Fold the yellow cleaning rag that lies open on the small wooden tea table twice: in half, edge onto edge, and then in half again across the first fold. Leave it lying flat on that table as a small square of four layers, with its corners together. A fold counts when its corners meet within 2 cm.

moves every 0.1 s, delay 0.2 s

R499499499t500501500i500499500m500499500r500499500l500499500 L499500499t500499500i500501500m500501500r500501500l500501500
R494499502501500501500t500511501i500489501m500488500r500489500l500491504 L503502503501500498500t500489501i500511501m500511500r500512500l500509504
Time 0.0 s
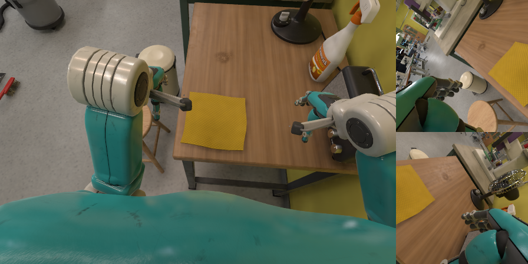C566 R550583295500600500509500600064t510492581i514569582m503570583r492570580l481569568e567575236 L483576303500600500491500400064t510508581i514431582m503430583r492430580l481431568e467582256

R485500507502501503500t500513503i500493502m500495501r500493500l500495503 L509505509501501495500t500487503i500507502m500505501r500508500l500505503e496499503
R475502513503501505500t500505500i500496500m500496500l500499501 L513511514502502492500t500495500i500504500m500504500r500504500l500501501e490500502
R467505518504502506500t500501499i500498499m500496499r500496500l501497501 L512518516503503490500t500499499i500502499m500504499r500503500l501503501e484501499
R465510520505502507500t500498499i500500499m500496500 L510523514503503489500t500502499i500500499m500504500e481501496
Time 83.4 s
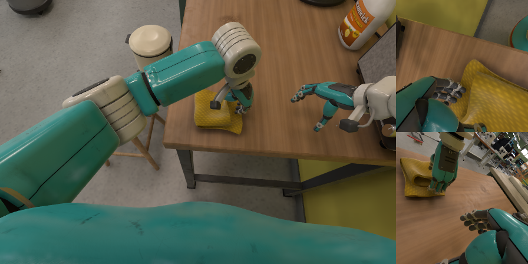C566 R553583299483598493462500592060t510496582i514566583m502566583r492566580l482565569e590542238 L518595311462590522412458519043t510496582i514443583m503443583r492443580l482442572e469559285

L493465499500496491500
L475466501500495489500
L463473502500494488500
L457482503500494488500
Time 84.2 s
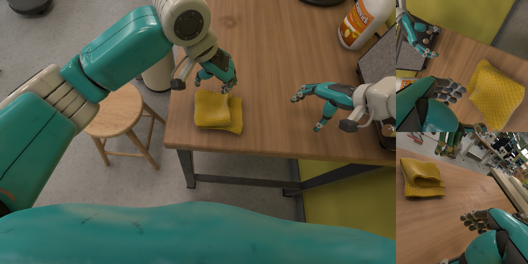C566 R553583299483598493462500592060t510496582i514566583m502566583r492566580l482565569e590542238 L505578312481597518402480508043t510496582i514443583m503443583r492443580l482442572e450556285

L459499503500495491500
L467500502500496492500
L476500501500497494500
L487500501
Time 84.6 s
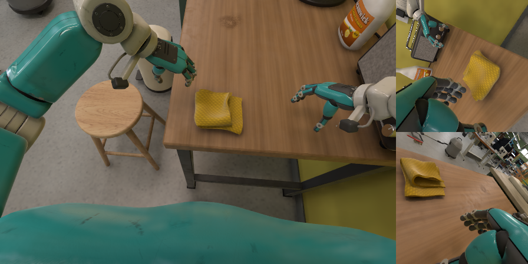C566 R553583300483598493462500592060t510496582i514566583m502566583r492566580l482565569e591542238 L487577314495598517400494501043t510496582i514443583m503443583r492443580l482442572e433557277

L495500500
hold
hold
R496500500501496499500t500505500i500494500m500495500r500496500l500496502 L503501499499500500500
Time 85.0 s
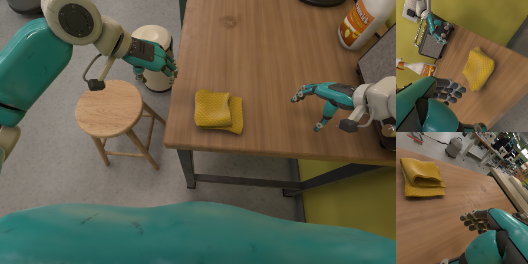C566 R553583300483598493462500592060t510496582i514566583m502566583r492566580l482565569e591542239 L480577315500599517400500499043t510496582i514443583m503443583r492443580l482442572e429556273

R492501502502491498500 L506502500499501501500
R488502504502486498500t500505500i500495500m500495500r500496500l500496502 L509503501498502501500
R485503506502483498500t500504500i500496500m500495500r500496500l500496501 L511504501498502501500
R483504506503482497500t500504500m500499500r500495500 L512505500498502501500
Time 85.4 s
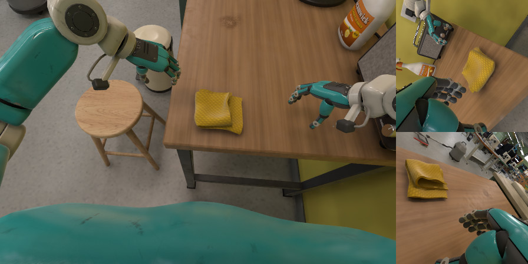C566 R551584301486599493454499589051t510501582i514560583m503562583r492563580l482562571e590544240 L482578315499599516400499500043t510496582i514443583m503443583r492443580l482442572e430557274

R483504505503481497500t500513500i500492500m500497500 L511506500498502502500
R484504505503481497500t500505500i500497500 L511506500498502502500
R484505506503481497500t500499500i500501500 L511507501498502501500
R484507505503481497500 L511507501498502501500
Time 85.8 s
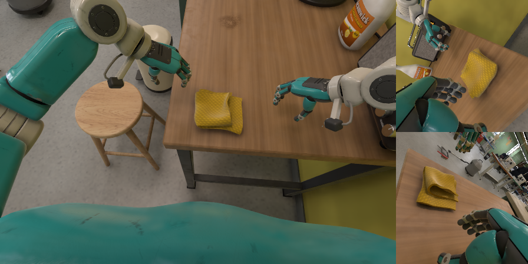C566 R544586303491599494432499573037t510509582i514554583m503558583r492558580l482558572e586551246 L487580315497599513400497503043t510496582i514443583m503443583r492443580l482442572e434558277

R484508505502482498500t500496500 L510507500498502501500
R485508504502482498500 L510507500498502501500
R486509504503481497500 L509508500498502502500
R487511503503481497500 L509509500498502502500
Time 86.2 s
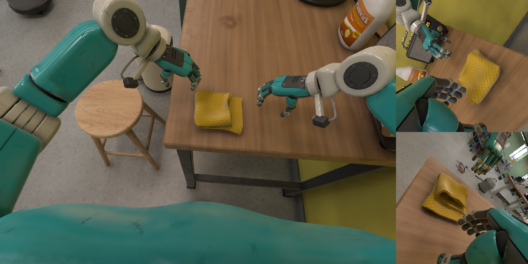C566 R538589306496600495415499552041t510506582i514557583m503557583r492557580l482558572e581555252 L492583316496599510400495506043t510496582i514443583m503443583r492443580l482442572e439559279

R487512502503482497500 L508510500498502501500
R489513501503482497500 L508510499498502501500
R491514500502483497500 L507511499498502501500
R494515500501489499500 L506511499498502502500
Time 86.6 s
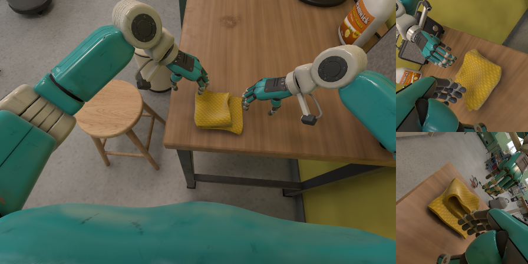C566 R533594308501600499404502528042t510505582i514557583m503557583r492557580l482558572e576558258 L495588316494600507401493509043t510496582i514443583m503443583r492443580l482442572e444560281

R498515499 L504512499498502501500
R500512499 L502513499
R500508499 L501515499500501500500
R499504499 L499513499
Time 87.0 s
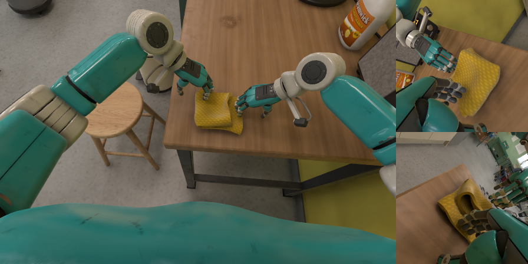C566 R531600308503600501401503515042t510505582i514557583m503557583r492557580l482558572e572561261 L498593316492600504401492512043t510496582i514443583m503443583r492443580l482442572e447561281

R500502498500500499500 L499510499
L501505498500501500500
L504501498500502500500
L505500498500503500500
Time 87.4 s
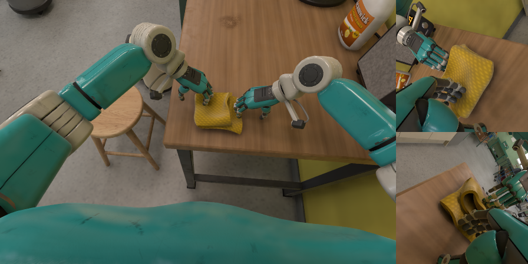C566 R531601308503600501401503514042t510505582i514557583m502557582r492557580l482558572e572562261 L498598317492600504401491513043t510496582i514443583m503443583r492443580l482442572e449563281

L505500497500504500500
L505500497500504500500
L504499498500503500500
L502499498
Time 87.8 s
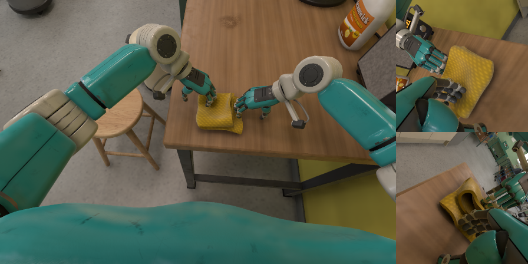C566 R531601308503600501401503514042t510505582i514557583m502557582r492557580l482558572e572562261 L500598316492600504402492517042t510496582i514443583m503443583r492443580l482442572e450562281

hold
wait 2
Ri500500501m501501501 L501500498500501500500i500499500
L502500497500503500500
L503499495500505500500
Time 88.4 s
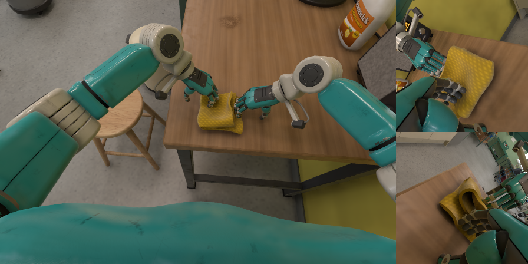C566 R531601308503600501401502514042t510505582i514557583m502557582r492557580l482558572e572562261 L501598316492600504402492519042t510496582i514443583m503443583r492443580l482442572e451562282

R500502499 L504499495500505500500m500499500
L504500495500504500500
L503499496500503500500
L501495497
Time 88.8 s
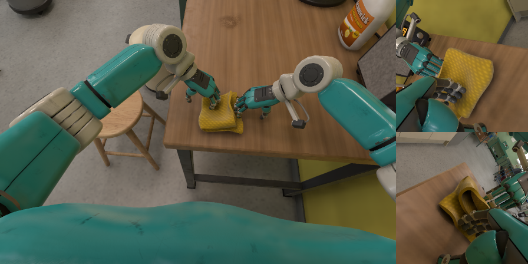C566 R531601308503600501401502514042t510505582i514557583m503557583r492557580l482558572e572562261 L502598315492600505403492525042t510496582i514443583m503444583r492443580l482442572e452562282

L499489499m500498500
Ri500500499m500501500 L496483499501497498500
L492479499501493496500m500499500
L487480500501492495500m500501500
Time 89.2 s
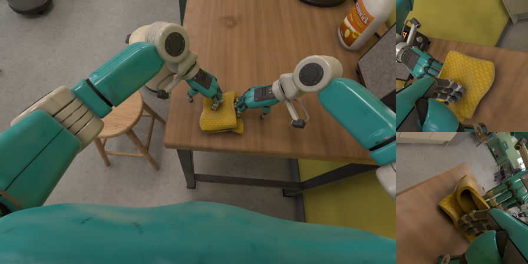C566 R531601309503600501401502514042t510505582i514557583m503557583r492557580l482558572e572562261 L503596314492600505404491527043t510496582i514443583m503443583r492443580l482442572e452562282

Rm499500500 L484484500501492495500
Ri499500500 L485489500501493496500
L488494500501495497500
L493497500
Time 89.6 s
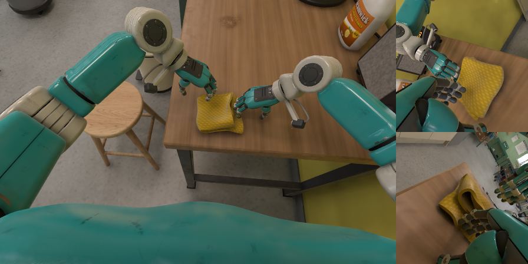C566 R531601308503600501401503514042t510505582i514557582m503557582r492557580l482558572e572562261 L498588314499600506401498516043t510496582i514443583m503443583r492443580l481442572e444561280

Ri500500501
Rm500501501
hold
hold
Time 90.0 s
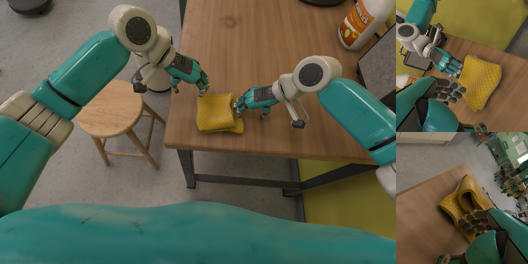C566 R531601308503600501401503514042t510505582i514557583m502557582r492557580l482558572e572562261 L496587315501600507401500513043t510496582i514443583m503443583r492443580l481442572e443561279

R501498498
R503493498500501500500
R506488496501508502500
R509485492502514505500
R510487487502517507500m500499500
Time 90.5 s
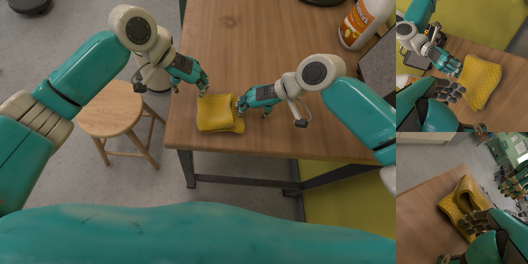C566 R532600308502600501401502516043t510505582i514557583m502558583r492557580l482558572e573561260 L496587315501600507401500513043t510496582i514443583m503443583r492443580l481442572e443561279

R510490484502518507500
R508494483501518506500
R506496484501516506500
R504498486502512505500
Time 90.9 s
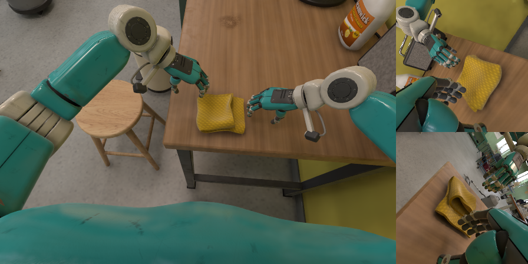C566 R536595303494600504408493540042t510505582i514557583m502557583r492557580l482558572e580559251 L495587315501600507401500513043t510496582i514443583m503443583r492443580l481442572e442561279

R503499489501509504500
R501499493500505502500
hold
hold
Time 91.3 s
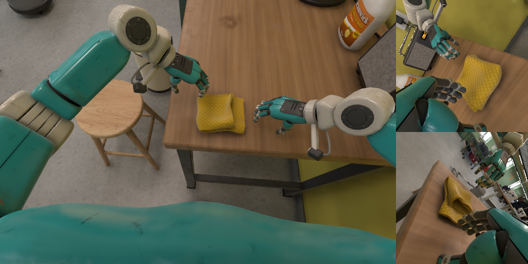C566 R538594298488599507417486554042t510505582i514557583m503557583r492557580l482558572e584556243 L496587315501600507401500513043t510496582i514443583m503443583r492443580l481442572e442561279

hold
R498499500500504501500t500511500i500490500m500488500r500488500l500488500 L502499499500500501500
R496499500499509501500 L506499500500499502500
R495498501498514501500t500510499i500490499m500494499r500492500l500493500 L510499500500499503500
R494498501497518502500m500496499r500496500l500497500 L513499500501500504500
